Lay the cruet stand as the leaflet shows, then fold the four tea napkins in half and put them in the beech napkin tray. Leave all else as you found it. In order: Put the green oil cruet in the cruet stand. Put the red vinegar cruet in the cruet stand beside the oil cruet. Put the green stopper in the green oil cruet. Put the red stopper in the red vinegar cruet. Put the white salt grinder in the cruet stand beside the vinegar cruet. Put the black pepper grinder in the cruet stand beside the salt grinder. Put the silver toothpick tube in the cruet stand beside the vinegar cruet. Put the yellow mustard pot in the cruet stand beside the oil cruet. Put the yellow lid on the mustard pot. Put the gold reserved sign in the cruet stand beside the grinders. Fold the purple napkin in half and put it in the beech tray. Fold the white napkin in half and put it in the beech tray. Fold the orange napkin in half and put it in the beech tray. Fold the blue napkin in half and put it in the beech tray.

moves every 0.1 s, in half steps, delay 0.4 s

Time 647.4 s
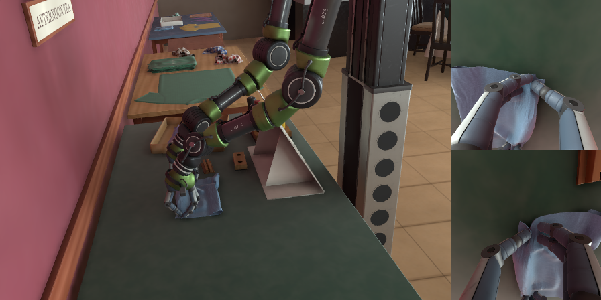C525 R452680578502600500599498510008t500500643i512526646m488524646e536580611 L456681529502600500401502489004t500516643i512502644m488489645e545580515

Rt500501500
Lt500497499m500501500
Rm500498500
Rt500501500
Ri500494499m500497500 Lm500501500
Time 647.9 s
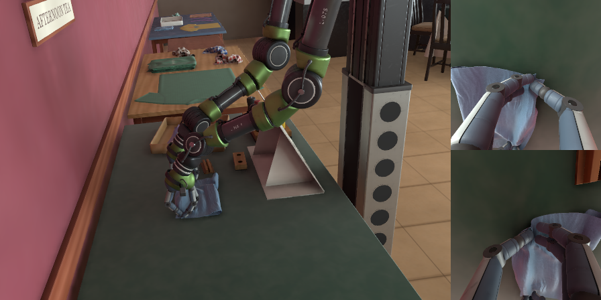C525 R452680578502600500599498510003t500503642i512525646m488521645e536580611 L456681529502600500401502489001t500515643i512504644m488491645e545580515

hold
Rt500504498i500492499m500495499 Lt500495498i500504498m500503499
Rt500509494i500487497m500490497 Lt500489496i500509496m500507497
Rt500511493i500485496m500489496 Lt500487495i500510495m500508497
Rm500490497 Lm500507497
Lt500490496
Rt500507496m500490497 Lt500490496m500505498
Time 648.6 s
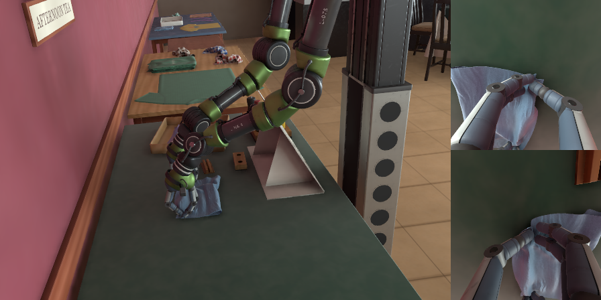C525 R452680578502600500599498510000t500505641i512524646m488519645e536580611 L456681529502600500401502489000t500512642i512504644m488494644e545580515

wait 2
R501500502t500507496 L502498501
R501494502 L502494501
R501488502 L502486501
R502480501t500507496i500491497 L502480499m500505498
R504474501i500491498m500492498 L504474499
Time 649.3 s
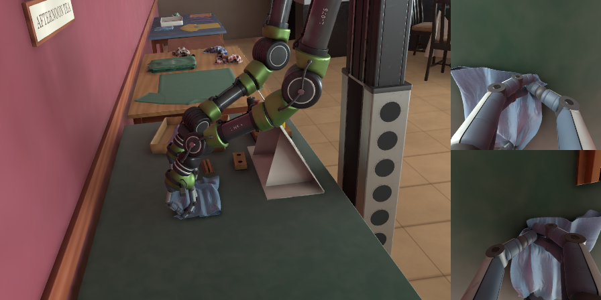C525 R452681578502600500599498510000t500509639i512519644m488518645e536580611 L456681529502600500401502489000t500509642i512505644m488497643e545580515

R508470500m500492498 L506470500
R510468501 L508466500t500490496
R510468501i500492497m500492497 L510468501
Ri500492497 L508478500m500505498
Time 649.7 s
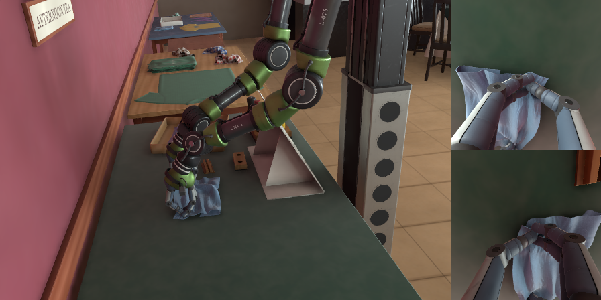C525 R452679578502600500599498510000t500509639i512517644m488515644e537580611 L456679529502600500401502489000t500509642i512504644m488498643e546581515

Li500510494
L504496501t500490495m500506497
L502498501
R502498501
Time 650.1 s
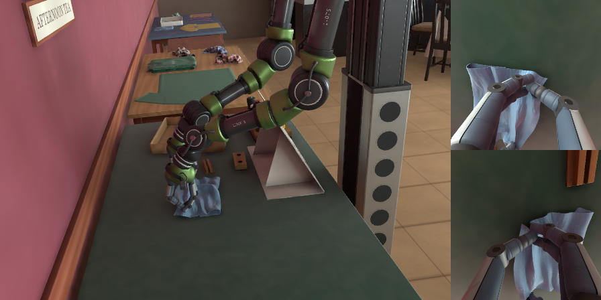C525 R453674578502600500599498510000t500509639i512515645m488514644e540581613 L457674529502600500401502489000t500508642i512504645m488498643e550581514

hold
hold
R502498501
hold
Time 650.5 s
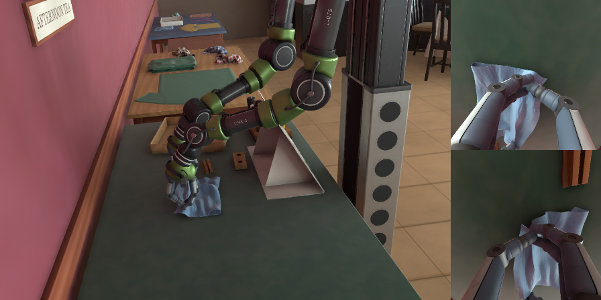C525 R453673578502600500599498510000t500509639i512515644m488514644e541581613 L458673530502600500401502489000t500508642i512504645m488498643e551582514

hold
R504492501 L506492500
R510484501 L510484501
R516474503 L516474503
R522464502 L520464502
R524458503 L522458502
R524456503 L524456503
